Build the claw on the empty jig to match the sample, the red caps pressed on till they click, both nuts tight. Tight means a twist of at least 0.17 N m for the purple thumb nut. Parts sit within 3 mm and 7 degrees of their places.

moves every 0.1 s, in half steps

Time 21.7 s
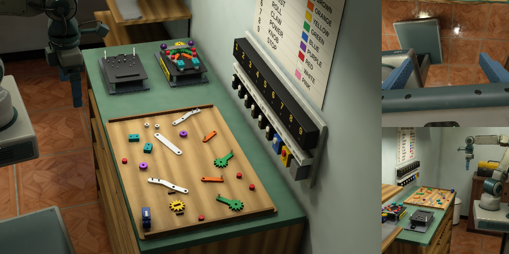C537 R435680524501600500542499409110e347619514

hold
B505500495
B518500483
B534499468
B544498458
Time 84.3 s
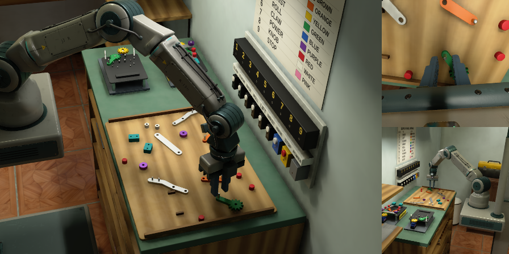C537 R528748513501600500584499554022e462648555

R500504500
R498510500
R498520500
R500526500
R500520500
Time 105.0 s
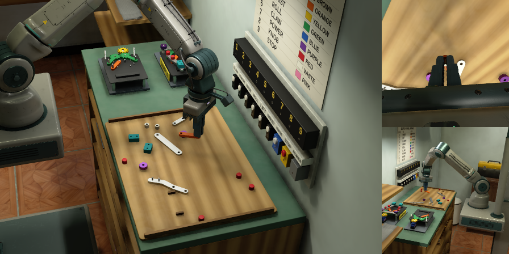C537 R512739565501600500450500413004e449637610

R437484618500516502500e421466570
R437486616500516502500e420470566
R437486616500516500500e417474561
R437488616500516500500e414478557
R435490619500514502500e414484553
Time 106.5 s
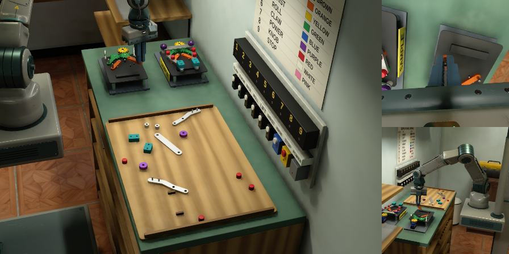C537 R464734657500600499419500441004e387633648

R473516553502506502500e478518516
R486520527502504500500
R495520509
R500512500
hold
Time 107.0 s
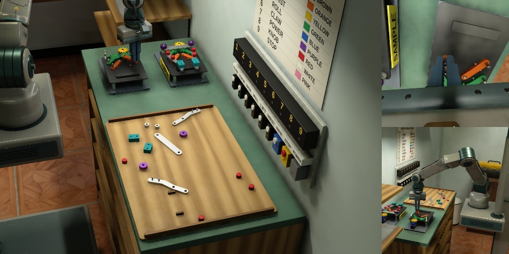C537 R461739664500600500417500444004e385637651

R500500500
hold
hold
R500504500
R500508498
R500512498
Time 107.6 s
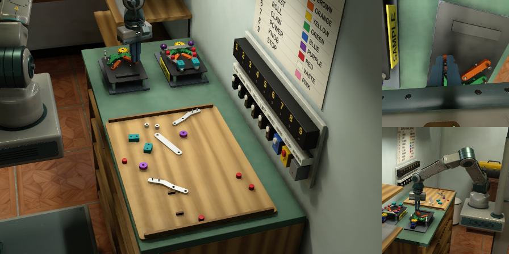C537 R460739664500600500417500444004e385637651

R502512500
R502514500
R500516500
R500512500
hold
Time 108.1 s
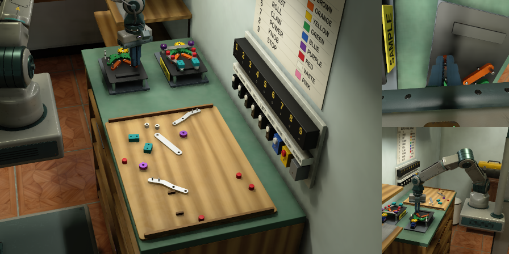C537 R460743664500600500417500444004e386638652

hold
R500502500500500500514
R500502500500500500511
hold
hold
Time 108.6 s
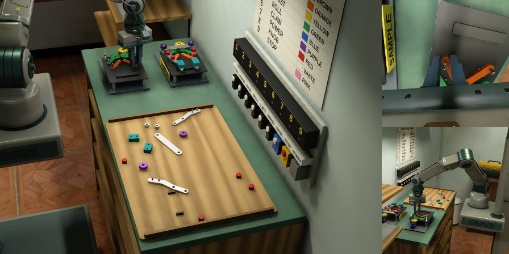C537 R460743664500600500417500444015e386639652

R500492498
R500478498
R503468493500496500500
R511466484500486500500
R525470459500468500504
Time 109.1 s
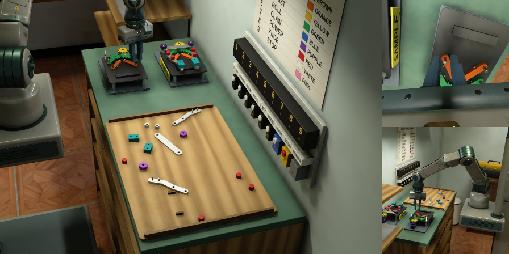C537 R462737662500600500422500438016e386635650

R542478428500446500500e545466468
R557488405500428500503e566464458
R567496391500416500500e581466450
R570502387500412500506e588470444
R570506385500410500500e590476442
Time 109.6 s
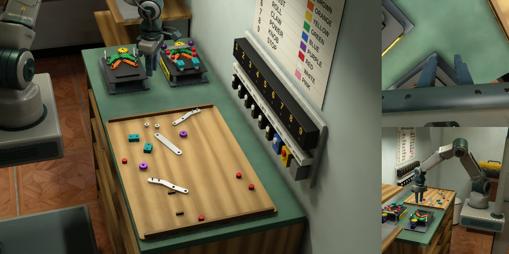C537 R478735635500600500479500402028e403626638

R568512385500410500503e591482440
R568516385500410500500e591490438
R568522389500412500500
R567528393500416498500
R557536407500428498500
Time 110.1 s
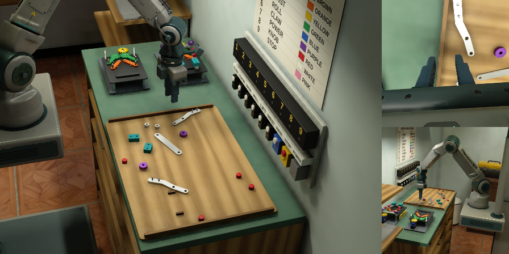C537 R495741606500600500554500416031e427624621

R544542427500444498500
R527542455500464500500
R511534480500482500500
R503522495e513514506
hold
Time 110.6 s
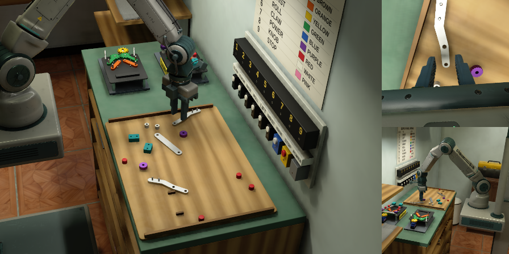C537 R500749598500600500572500430031e439629614

R500502500
hold
hold
R500508500
R500516500
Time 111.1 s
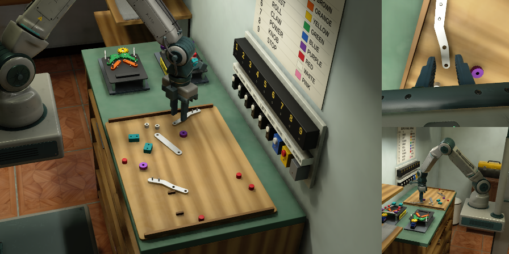C537 R500751598500600500572500430031e439629615

R500526500
R500530500
R500520500
hold
hold
R500500500500500500475
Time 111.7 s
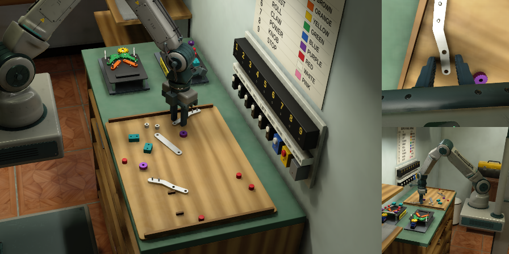C537 R500755598500600501572500430031e442632615

hold
hold
hold
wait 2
R500486500
R496472503500504500500
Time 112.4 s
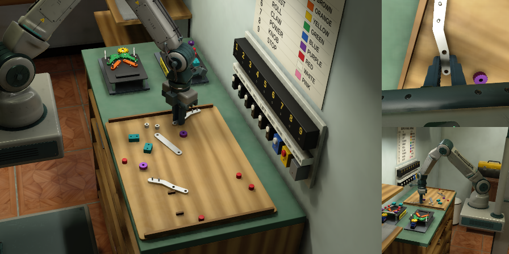C537 R500754598500600500572500430014e441632615

R481456519500516500500
R464446539500532500500
R441444561498550500500
R424450576498564500500e403468549
R416458587500570500500e395474550
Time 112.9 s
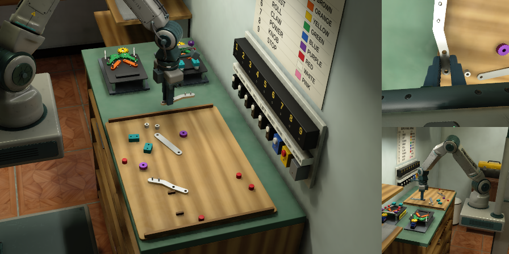C537 R489742610501600500544500410014e424623622

R414466590500574500500e396482544
R414472590500576500500e397488540
R412476590500576500500e397494538
R412480592500576500500e397500536
R410484590500578502500e396508534
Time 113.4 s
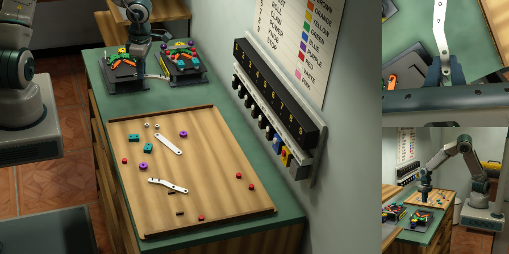C537 R466734634501600499478500402014e396620633

R412488592502578502500e396516532
R412492592502576500500
R419498585500572500500
R428502575500564500500
R445510558502550500500
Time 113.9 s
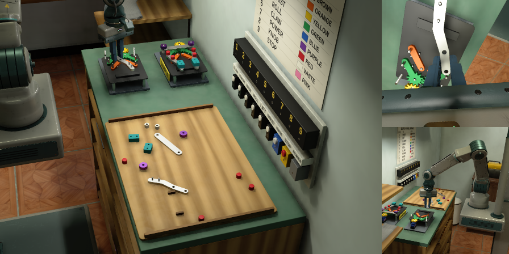C537 R444732657501600499423500436014e371626641

R460518541502536500500
R479522520500520500500e481522519
R493522507e494516515
R500514500e501508508
Re502502502
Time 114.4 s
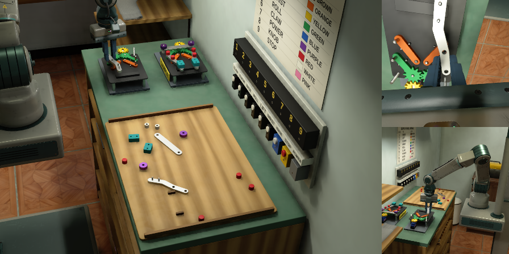C537 R439737663501600500413501450014e366631644

hold
hold
R500504500
R500508498
R500510498
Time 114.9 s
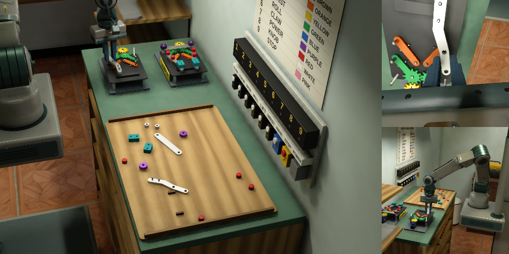C537 R439738662501600500413501450014e367631645

R500512500
R500520500
R500524500500498500500
R500518500
R500506500
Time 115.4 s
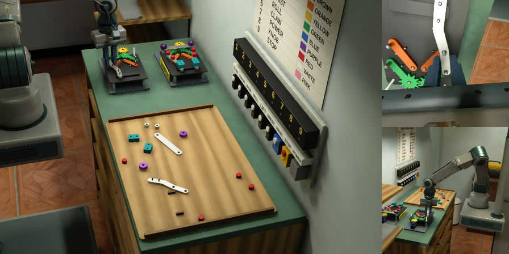C537 R439743662501600500414501450014e368633647

hold
hold
R502500500500500500515
R502500500500500500510
hold
hold
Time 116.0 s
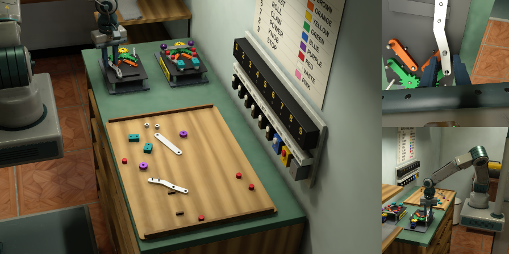C537 R439743662501600500414501450024e368633647

R500492500
R500480500
R501470496
R504468487e495484485
R514472463500496502500e505480481
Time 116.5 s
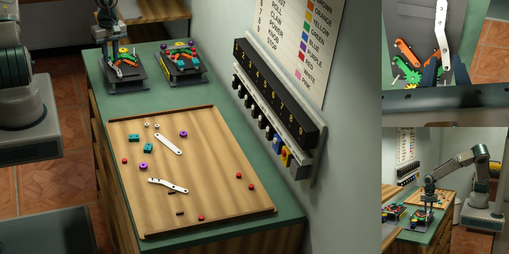C537 R440737661501600500414501449024e367630644

R525478433500492502500e522472476
R538484404500490500500
R548490386500490500500
R552494376500488500505
R553498371500488500500e574470467
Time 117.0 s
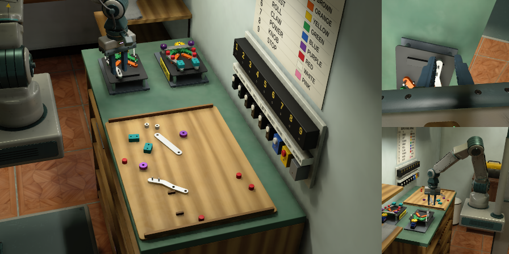C537 R451734633500600501419501441029e379621636

R551500372498488500500e576478471
R551502374498488500500e582482468
R551502374500486500500e587486463
R553504371500486500500
R551506374498488498500
